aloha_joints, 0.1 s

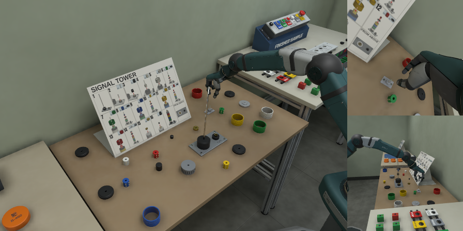R joints 67 42 72 28 0, 346 -647 105, 0 0 -100, 39 -92 0, 11, tips 15 29 124, 15 65 125, 6 44 74. Torso joints 480. Base. Camera 769 405 827, -17 -78 -61, -98 22 1
[1.176, 0.740, 1.264, 0.494, -0.003, 0.11, 0.015, 0.029, 0.124, 0.015, 0.065, 0.125, 0.006, 0.044, 0.074, 0.480, 0.000, 0.000, 0.000]

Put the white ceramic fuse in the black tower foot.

[1.189, 0.759, 1.253, 0.485, -0.006, 0.11, 0.015, 0.028, 0.125, 0.015, 0.066, 0.125, 0.006, 0.044, 0.074, 0.480, 0.000, 0.000, 0.000]
